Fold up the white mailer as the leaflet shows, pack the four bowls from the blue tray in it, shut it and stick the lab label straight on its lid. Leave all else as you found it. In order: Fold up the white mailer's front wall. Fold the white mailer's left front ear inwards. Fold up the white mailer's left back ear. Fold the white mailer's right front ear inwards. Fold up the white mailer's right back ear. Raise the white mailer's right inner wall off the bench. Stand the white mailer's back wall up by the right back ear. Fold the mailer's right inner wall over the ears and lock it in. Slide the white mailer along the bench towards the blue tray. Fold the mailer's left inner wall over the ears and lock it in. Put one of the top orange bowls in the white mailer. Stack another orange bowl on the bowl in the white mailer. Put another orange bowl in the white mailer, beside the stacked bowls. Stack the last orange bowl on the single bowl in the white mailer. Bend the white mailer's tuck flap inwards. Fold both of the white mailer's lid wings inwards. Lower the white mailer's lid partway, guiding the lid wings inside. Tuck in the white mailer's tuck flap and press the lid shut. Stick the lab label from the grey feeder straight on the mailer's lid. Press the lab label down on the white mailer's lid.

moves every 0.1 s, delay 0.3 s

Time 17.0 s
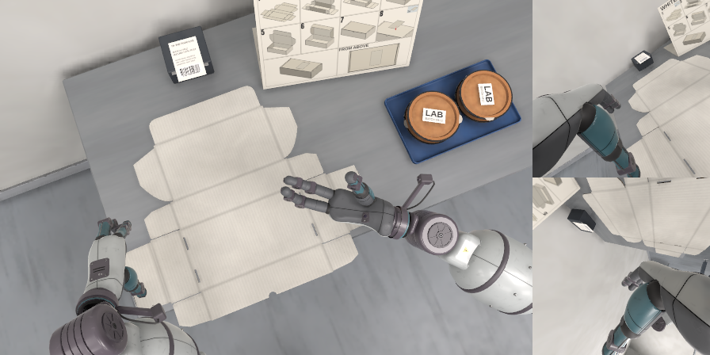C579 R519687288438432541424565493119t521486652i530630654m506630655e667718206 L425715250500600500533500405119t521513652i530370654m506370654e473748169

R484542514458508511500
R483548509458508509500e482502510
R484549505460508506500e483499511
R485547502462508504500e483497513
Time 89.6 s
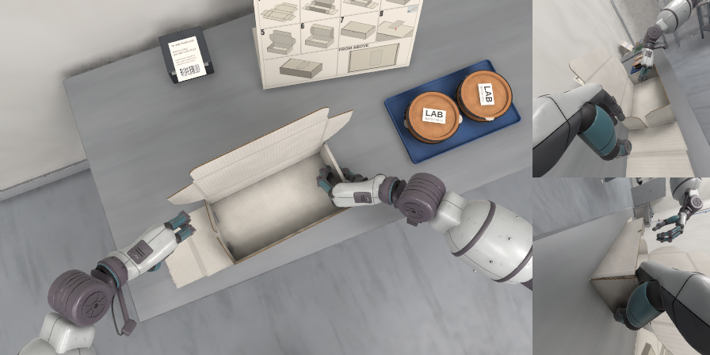C579 R540762303474574563406498465005t521544653i529568654m506570654e666705214 L444735260517597518434524429043t521474653i530410655m506410655e390695125

hold
R501501500500494500500t501509497i500495498m500496498 L489513494504503496500
R502502499500488500500t500501500i500499500m500499500 L478526488508506491500
R501502499500491500500t500499500i500501500m500501500 L471534485510507489500e502530474
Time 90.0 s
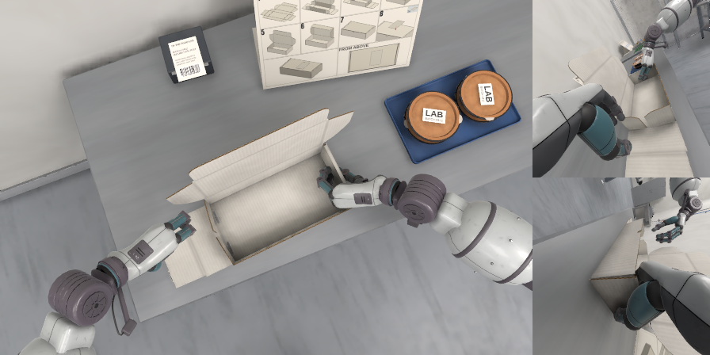C579 R540761303475574563406498465005t521544653i529568654m506570654e667704214 L444736260517597518434524429043t521474653i530410655m506410655e390695125

R499498500499496499500 L472533487511507488500e506531479
R499488499494499497500t500499500m500502500 L472533487510507488500e509533484
R500474498487501494500i500501500m500502500e492479514 L475532487509507489500e511532490
R500459497481504491500t500496500i500504500m500505500e488469520 L484521492506505493500
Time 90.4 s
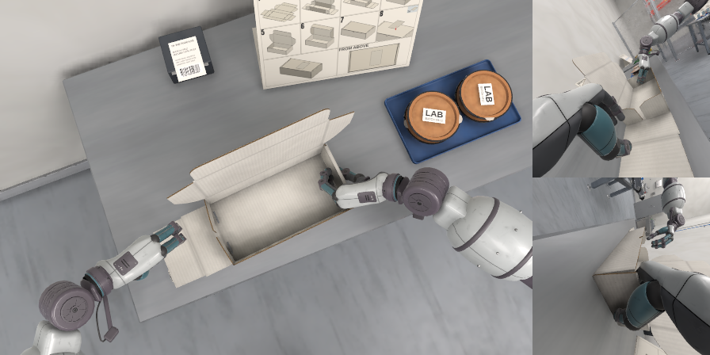C579 R540762302468574559411498454008t522542653i530570654m506570654e666706214 L436745256530592527432540438043t521474653i530410655m506410655e390703118

R497448497478508490500t500491500i500512500m500509500e482466523
R485458494477512492500t500489500i500513500m500511500e476473523
R471473492479516494500t500493500i500509500e470482522
R459490491480519496500t500498500e466491521
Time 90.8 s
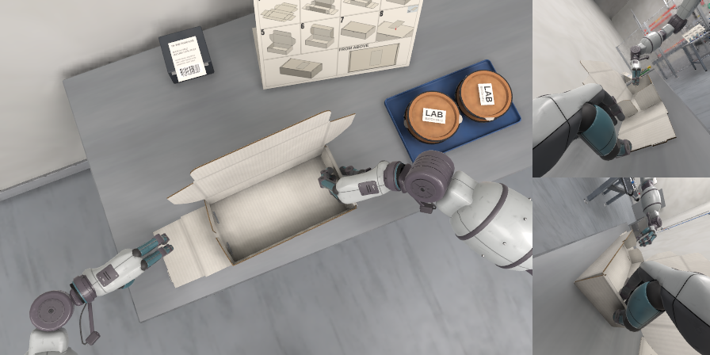C579 R540747300479589541409497459018t522537653i530575654m506576654e661695221 L429755252544583534434555449043t521474653i530410655m506410655e394715113

R453500491482521497500t500501500e464495519
R455518490485520497500e467503514
R459531490488519497500e469509510
R465544489490518497500e471515507
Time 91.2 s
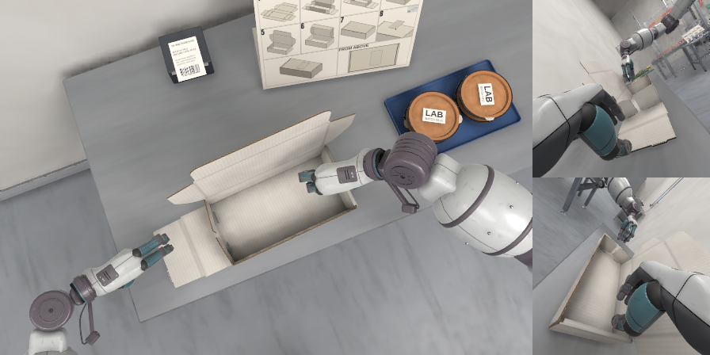C579 R528740296492598519402495482033t522531653i530584654m506584654e651690228 L429755252543584533434555449043t521474653i530410655m506410655e394714113

R470547491492516498500e474517504
R482539494495510499500e484514501
R494527497
R500520499
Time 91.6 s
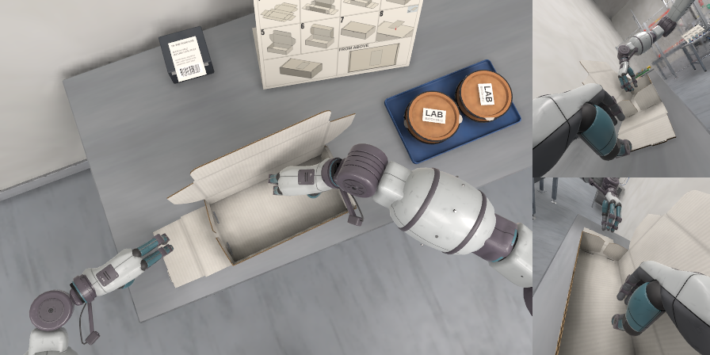C579 R511757290501600500401501513032t522532653i530584654m506584654e634695234 L429755252543584533434555449043t521474653i530410655m506410655e394714113

R501517500
R502515500t500501500i500502501
Rt500504500i500499500m500499500
Rt500508499i500497500m500498500
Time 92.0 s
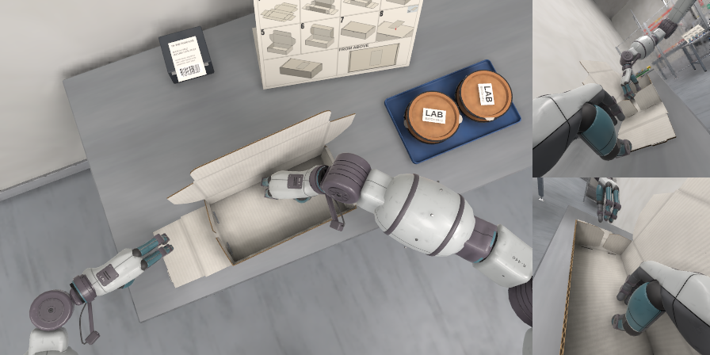C579 R509764290500600499401500516032t522532653i530583654m506584654e632698234 L429755252543584533434555449043t521474653i530410655m506410655e394714113

Rm500498499
hold
Rt500506499
Rt500505500i500498500m500500501 L499501503
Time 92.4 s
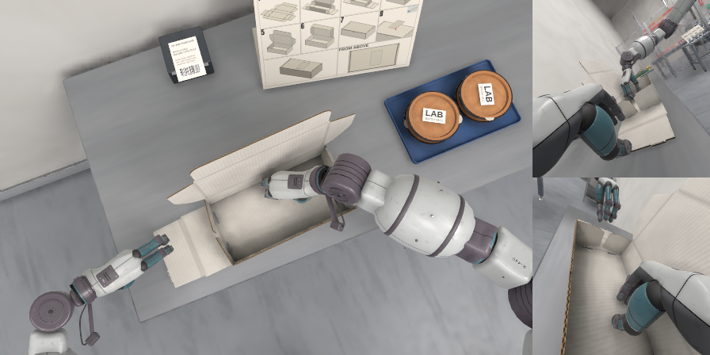C579 R509764290500600499401500516030t521533653i529583654m506582654e632698234 L429755252543584533434555449043t521474653i530410655m506410655e394714113

Rt500503500i500499500m500501501 L499502504
hold
R501516500t500502499
Rt500501500m500501500
hold
L500506504
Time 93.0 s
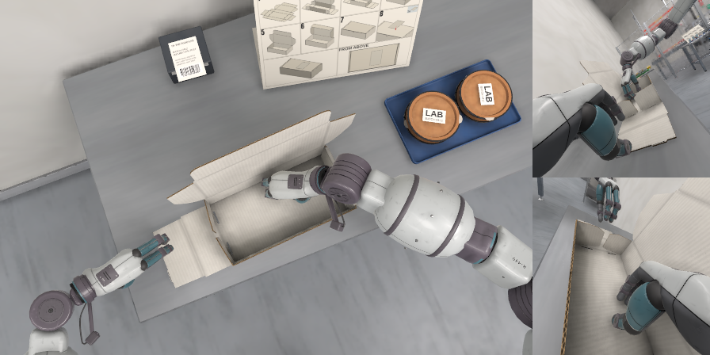C579 R509764290500600499401501516030t521533653i529583654m506582654e631698234 L429755252543584533434555449043t521474653i530410655m506410655e394715114

L500517507500501500500
L504521510
Ri501500500 L509513511500501500500
Rt500501500 L513504510
L515502509
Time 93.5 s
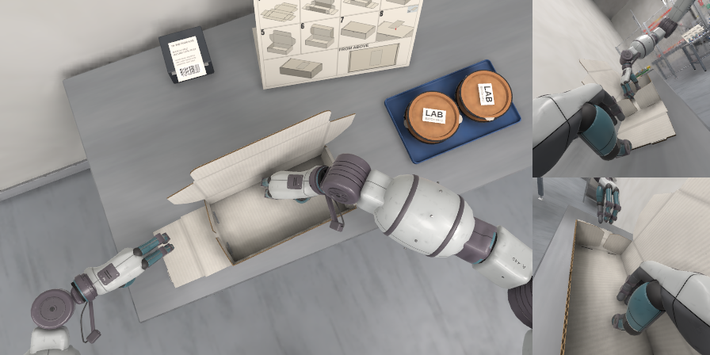C579 R508764290501600499401501516031t521532653i529582654m506583654e631698234 L429759253544584533433555450043t521474653i530410655m506410655e396718116

L515501508
Rt500502500 L511496507t502494500e499497502
Rt501503500 L509490506t503489499
L510482506t504484499
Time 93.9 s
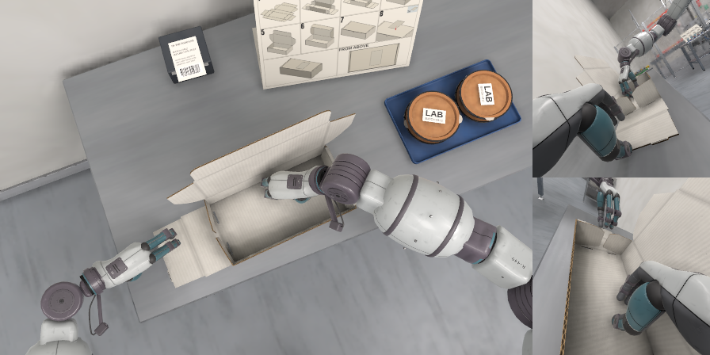C579 R508764289501600499401501516031t521532653i530582654m506583654e631698234 L433759256543584533432554450051t519481654i530410655m506410655e397718119

L513478507t504480499
Ri500501501 L516478508t505477498
L520482510t506476497
Rt502503500 L523486512t507474497
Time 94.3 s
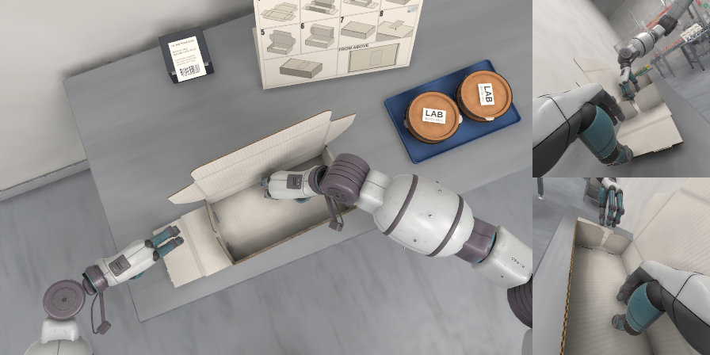C579 R509764290501600499401502516031t520531653i530581654m506583654e631698234 L435753257542585532432553450057t518487654i530410655m506410655e395714119

L526492513t507475497e503500510
L528498514t507482497
L522499512t504495499
Ri500503500 Lt498510502
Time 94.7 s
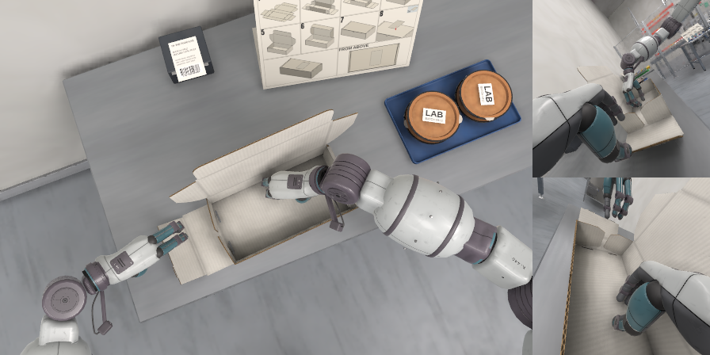C579 R509764290502600499401502516031t519530654i530580654m506583654e631698234 L440744259542585532432553449044t519475653i530410655m506410655e395712121

L501500503t496515503
Rt502502500 Lt496513502
Ri500502501 Lt498507501
hold
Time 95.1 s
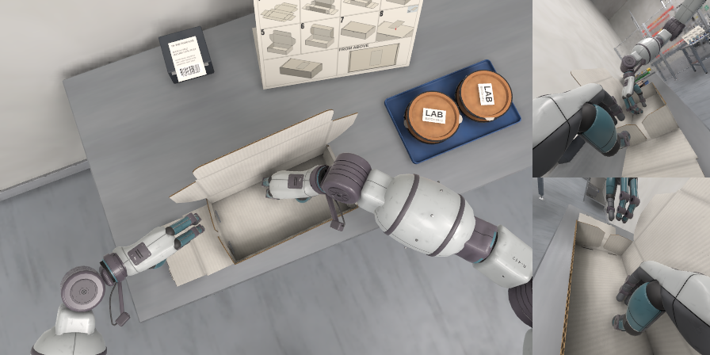C579 R509764290501600499401501516031t520531653i530581654m506583654e631698234 L449743263543584533433554450033t524464652i530410655m506410655e396712125

Rt502503500
L499503501
hold
hold
Rt502503500
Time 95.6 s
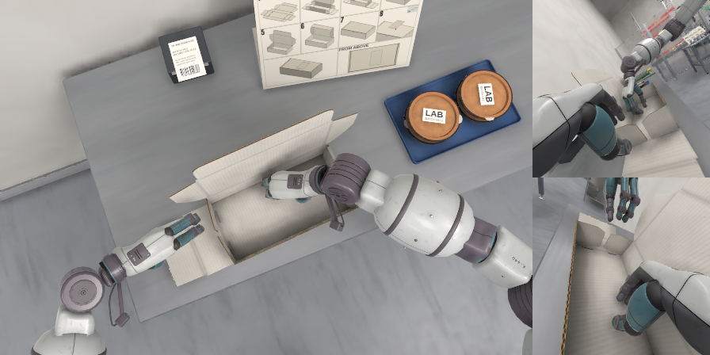C579 R509764290502600499401502516031t520530653i530580654m506583654e631698234 L449743263544584533433555450043t522474653i530410655m506410655e396713125

hold
L497502502
L485505496
L471508490501500499500
L463510486501500498500e495501484
L462512485501501498500e496501485
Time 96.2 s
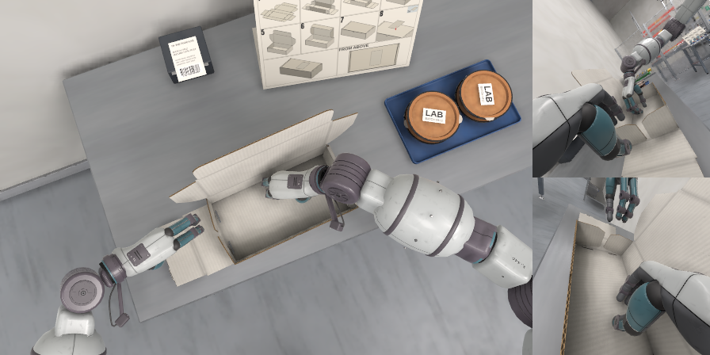C579 R509764290501600499401502516031t520530653i530580654m506583654e631698234 L448743263544584533433555450043t522474653i530410655m506410655e396713123

L467519488501501498500e499505489
L474528491501500497500e503511493
L491531498502500496500e508517498
L508529506503500495500e512521504
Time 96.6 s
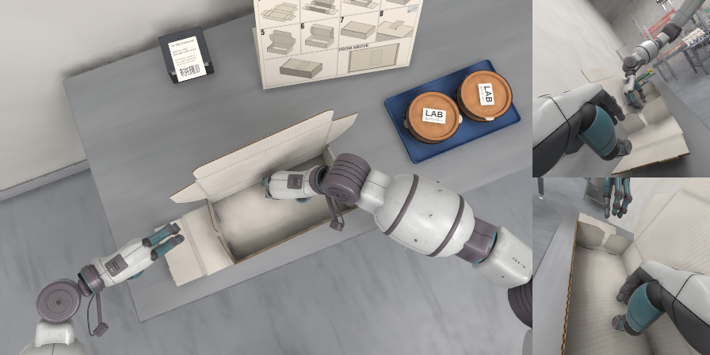C579 R509764290502600499401502516031t520530653i530580654m506583654e631698234 L433747256546582535434557452043t522474653i530410655m506410655e395714117

L524520513503500495500e514521508
L531508516503500495500e513517509
L528496514504500495500e509510507
L519491510503500496500e505506504
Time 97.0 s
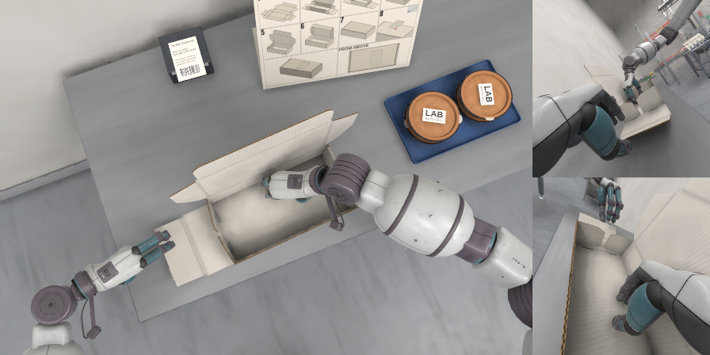C579 R509764290502600499401502516031t520530653i530580654m506583654e631698234 L431757255550578537437562454043t521474653i530410655m506410655e398720117

L514490508
L515493508
L514486508
L514476508t500497500
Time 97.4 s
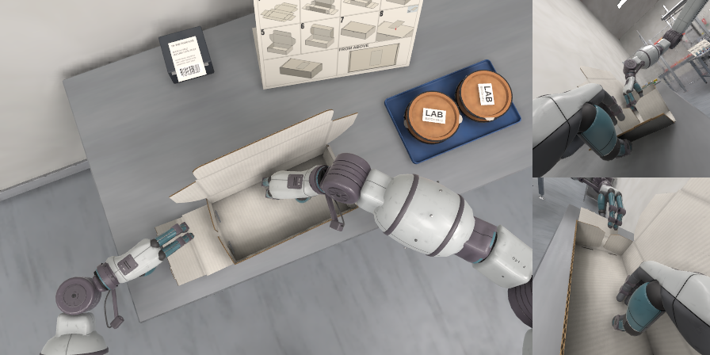C579 R509764290502600499401502516031t520530653i530580654m506583654e631698234 L443755261555572541442569457044t521475653i530410655m506410655e402725120

L518472510e496490507
L521475512e498490510
L525479513500501499500t501496499e501493512
L527482514e503496514
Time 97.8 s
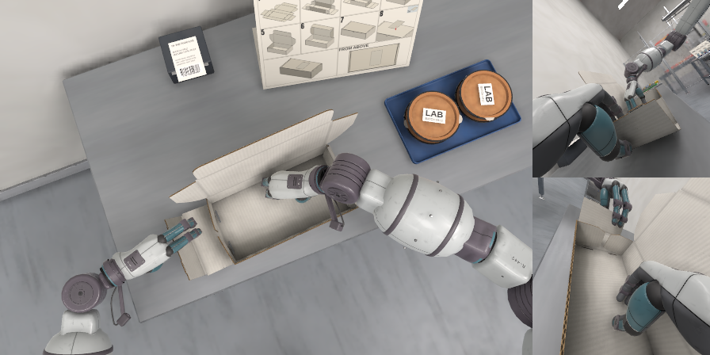C579 R509764290502600499401502516031t520530654i530580654m506583654e631698234 L448749263555572541441569457046t521477653i530410655m506410655e401724122

L530487515t501496499e505498516
L528488515e504497515
L504487504499500502500
L472486490497499504500t501498500
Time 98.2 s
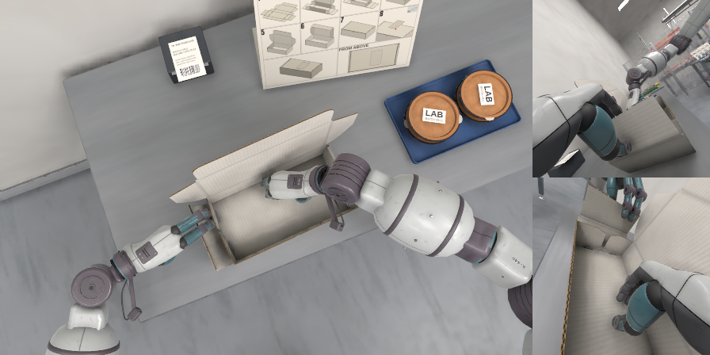C579 R509764290502600499401502516031t520530653i530580654m506583654e631698234 L458739267556572541441569458043t521474653i530410655m506410655e401720127

L452488481497499503500
L450496480498499502500t501500501e485486477
L467502488t500501501e491491485
Lt500502500
